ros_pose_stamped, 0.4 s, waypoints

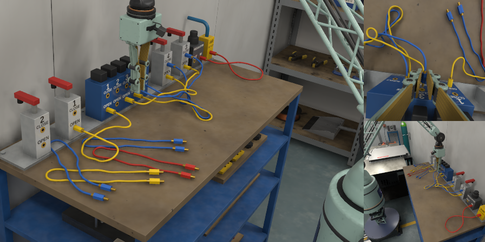R 839 -93 113, 0 0 -100, 0 100 0, 15. Base. Camera -28 1145 823, 42 -77 -48, -85 -52 9
pose: {position: {x: 0.8385, y: -0.0934, z: 0.1132}, orientation: {x: 0.002, y: -1.000, z: 0.000, w: 0.000}}
gripper: {position: 0.0148}
base: {forward: 0.0000, left: 0.0000, turn_left: 0.000}

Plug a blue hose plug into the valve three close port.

pose: {position: {x: 0.8487, y: -0.0945, z: 0.1134}, orientation: {x: 0.002, y: -1.000, z: 0.000, w: 0.001}}
gripper: {position: 0.0004}
